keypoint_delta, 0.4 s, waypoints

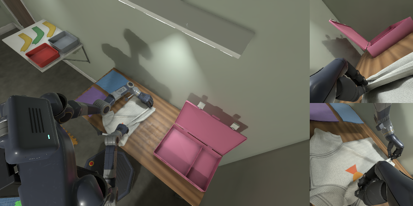R -190 1117 371, 1 100 3, 26 -3 97, 0, tips 15 37 125, 22 51 126, 4 50 125, -12 47 122, -28 49 109. L 21 1125 598, 49 82 -29, -70 57 42, 0, tips 14 -40 124, 22 -50 126, 5 -50 125, -13 -47 122, -28 -49 109. Base. Camera 1161, 5 87 49, 100 -6 0

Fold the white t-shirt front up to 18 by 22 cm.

R519487487498500499501500498t505536481i497479490m501490494r500500500l500500500 L505494496496503502502498498t505467482i497521490m500509495r500500500l500500500 B500500500
